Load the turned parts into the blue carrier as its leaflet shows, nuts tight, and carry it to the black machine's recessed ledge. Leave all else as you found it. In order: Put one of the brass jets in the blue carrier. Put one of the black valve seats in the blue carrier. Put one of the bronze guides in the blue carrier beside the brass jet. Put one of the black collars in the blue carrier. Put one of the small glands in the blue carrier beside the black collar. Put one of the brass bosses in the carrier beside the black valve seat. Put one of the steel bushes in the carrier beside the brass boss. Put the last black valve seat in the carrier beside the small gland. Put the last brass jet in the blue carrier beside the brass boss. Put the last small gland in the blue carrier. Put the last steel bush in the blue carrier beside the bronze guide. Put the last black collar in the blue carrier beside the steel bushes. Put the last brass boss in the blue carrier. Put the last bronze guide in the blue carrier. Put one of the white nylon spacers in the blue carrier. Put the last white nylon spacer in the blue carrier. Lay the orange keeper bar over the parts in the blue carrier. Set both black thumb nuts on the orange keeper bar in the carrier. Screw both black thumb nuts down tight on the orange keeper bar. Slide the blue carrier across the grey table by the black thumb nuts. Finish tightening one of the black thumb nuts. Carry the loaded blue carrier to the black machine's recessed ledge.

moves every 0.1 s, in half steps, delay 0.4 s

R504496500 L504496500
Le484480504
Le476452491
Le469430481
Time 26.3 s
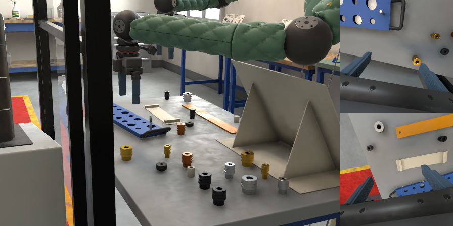C515 R496562692500600500541500409110e565500798 L471576567500600500541500409110e585524512

Le468424483
Le468424487
Le468422493
Le468424499
Le468424503
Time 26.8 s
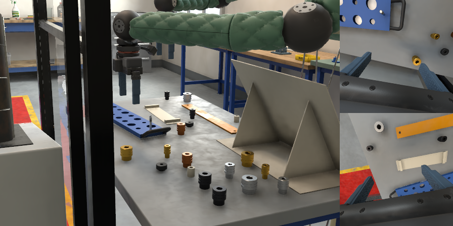C515 R496562692500600500541500409110e565500798 L471577568500600499541499409110e583516508

Le466424509
Le466424515
Le469426519
Le465430527
Le467432531
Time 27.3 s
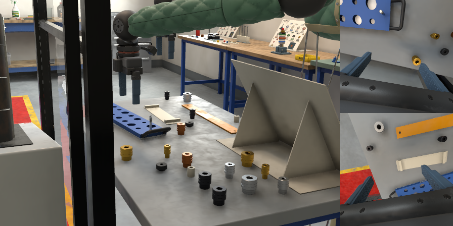C515 R496562692500600500541500409110e565500798 L471577568500600499541500409110e578496503

Le465434537
Le467432541
Le469436545
Le469440549
Re496518490 Le469448553
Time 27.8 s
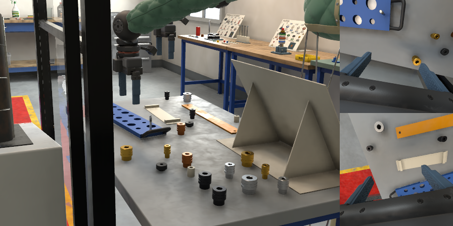C515 R496562692500600500541500409110e565500798 L471577568500600500541500409110e571475504

Le470448559
Le470458561
Le475472553
hold
hold
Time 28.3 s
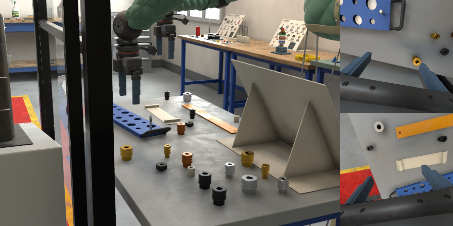C515 R496562692500600500541500409110e565500798 L471576568500600500541500409110e565454512

hold
hold
hold
B500498500
B501493500
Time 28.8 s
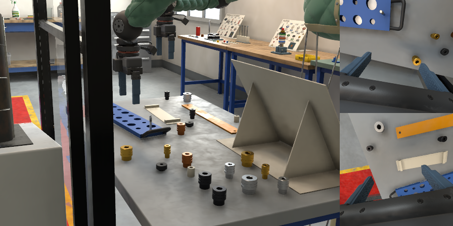C515 R496562692500600500541500409110e565500798 L471576568500600500541500409110e562445519

B501485500
B502477501
R500500504 L500498504 B503470501
B504464501
B504460500
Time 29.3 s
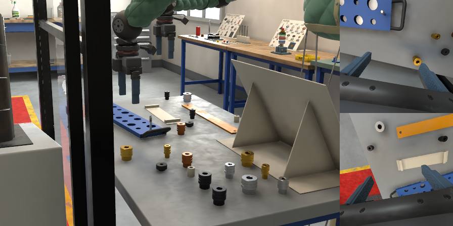C515 R496561693500600500541500409110e565500799 L470576569500600500541500409110e561445521

B504456500
B504454500
B504455501
B504456501
B503460501
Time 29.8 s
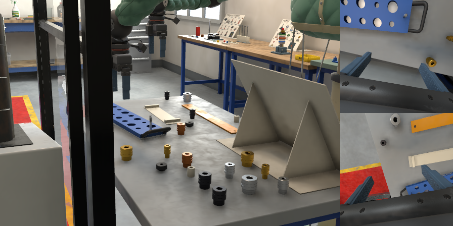C515 R487562709500600500541500409110e557500813 L461577584500600500541500409110e553445534

B503465500
B503471500
B502478500
B501486500
hold
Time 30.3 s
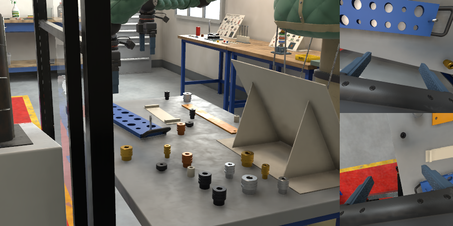C515 R476562727500600500541500409110e545500832 L451576603500600500541500409110e543445553

hold
hold
hold
hold
R504500500 L504498500500498500460
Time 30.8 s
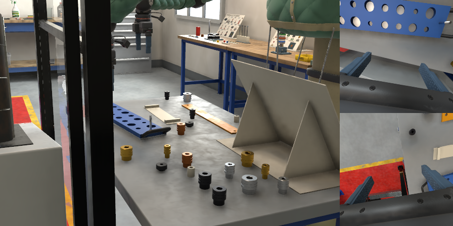C515 R472562734500600500541500409110e540501840 L447576609500600500541500409110e539444561

R518500486496494502500 L516500484500494500460e506528484
R537500463494486504500 L531502463500486500460e521536455
R560500436490476506500 L554508436500476500460e538546425
R578504416486470506500 L570512416500468500464e557560400
R586504410484466508500e500534486 L573512408500464500500e569566392
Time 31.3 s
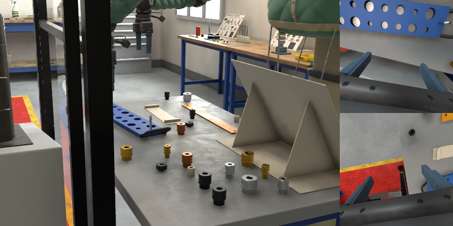C515 R473562733500600500542500409110e540501840 L447576609500600500542500409108e538445562

R588508410484466508500e503554476 L575514408500464500500e566550410
R584506416484466508500 L572512414500464500500e556524430
R588510414484466506500 L574514412500464500500e564532426
R586508414484466506500e493550474 L574514412500464500500e570534428
R588508410484466508500e499576452 L575514408500462500500
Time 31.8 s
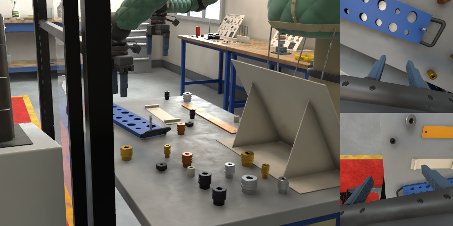C515 R489564715496599489562494422110e541506838 L462580591500600500563500422040e552453539

R586504410484466508500 L574510410500464500500
R591508405484464506500 L577516408500464500500
R586502412484466508500 L574514410500464500500e580540442
R588506412484466508500 L572522412500464500500e577542448
R590508411484466508500 L564542426500470498500
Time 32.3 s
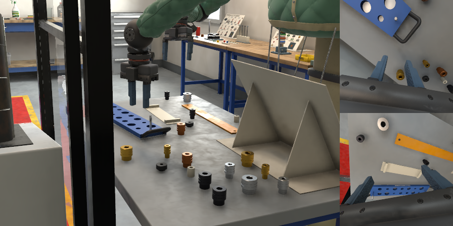C515 R511566693495596474583490446110e542519832 L480583569500600500584500446040e570456519

R590506411484466508500 L546552443500476500500
R588508414484466506500 L529556469500486500500
R586506414484466506500 L510538488
R590506411484466506500 L502520502
R590506413484466508500e506568418
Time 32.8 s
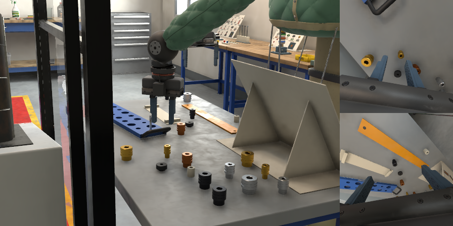C515 R534568670499591460596490475110e544539818 L498591547500600500596500473040e591461504

R586504420484468508500e504560422
R580504428486470506500e502550428 L504496500
R561502446490478504500
R539500465492486502500
R518500486496492502500
